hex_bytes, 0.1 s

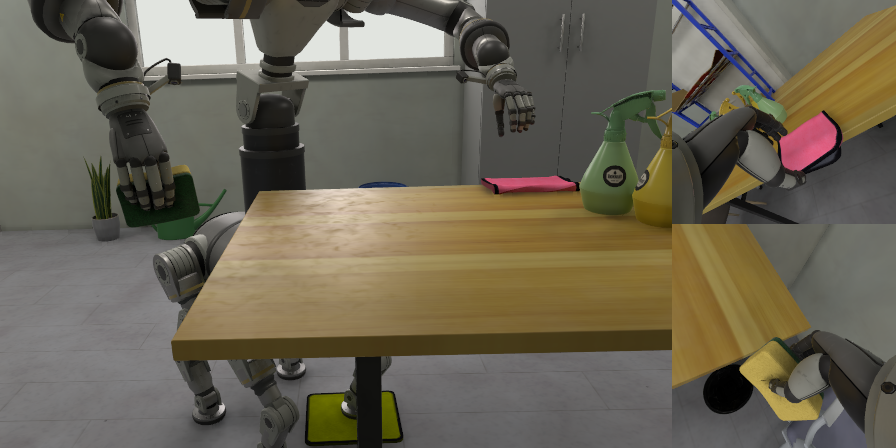R -237 183 734, 0 97 26, 46 23 -86, 11, tips 15 27 104, 18 51 105, 4 51 105, -11 48 103, -23 48 91. L 355 179 1203, 0 96 -28, -15 27 95, 54, tips 13 -7 105, 17 -74 106, 3 -74 106, -10 -72 102, -23 -75 91. Camera 1030, -1 30 95, 100 3 0

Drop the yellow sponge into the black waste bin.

7D97D684480E80A7DDFFF8008008008008008008008008008008008008008008007C781682682981F82C6AA8007E78018007EE7FF800813800800818800800811803
